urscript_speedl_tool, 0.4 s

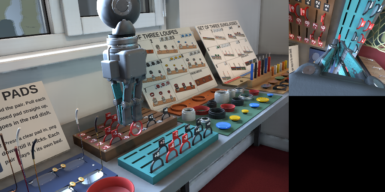R -49 206 532, 0 100 -1, 70 0 -72, 3. Camera 294, -2 30 96, 100 8 0

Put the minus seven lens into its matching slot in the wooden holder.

speedl(in_tool([0.091, -0.190, -0.031, 0.00, 0.00, 0.00]), a=5)
rq_move(255)
